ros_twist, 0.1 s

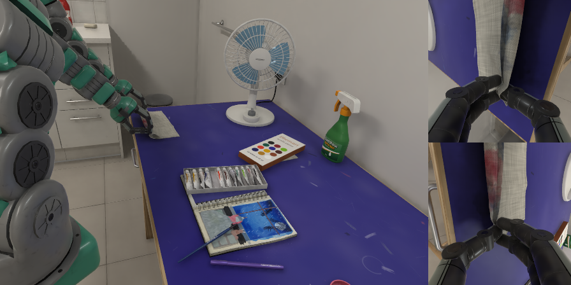R 562 74 36, 58 -34 -74, 64 -37 67, 0, tips 0 -5 145, 12 4 147, -12 0 145. L 663 225 34, 58 -33 -74, -64 38 -67, 0, tips 0 8 145, 12 -5 147, -12 -4 147. Camera -11 -615 498, 71 50 -50, 60 -80 7

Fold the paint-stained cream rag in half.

right_twist: {linear: {x: 0.000, y: 0.000, z: 0.000}, angular: {x: 0.12, y: 0.19, z: 0.00}}
right_gripper: {position: 0.000}
right_thumb: {thumb_x: 0.000, thumb_y: 0.000, thumb_z: 0.000}
right_index: {index_x: 0.000, index_y: 0.000, index_z: 0.000}
right_middle: {middle_x: 0.000, middle_y: 0.000, middle_z: 0.000}
left_twist: {linear: {x: 0.001, y: 0.001, z: -0.003}, angular: {x: 0.12, y: 0.19, z: 0.00}}
left_gripper: {position: 0.000}
left_thumb: {thumb_x: 0.000, thumb_y: 0.000, thumb_z: 0.000}
left_index: {index_x: 0.000, index_y: 0.000, index_z: 0.000}
left_middle: {middle_x: 0.000, middle_y: 0.000, middle_z: 0.000}
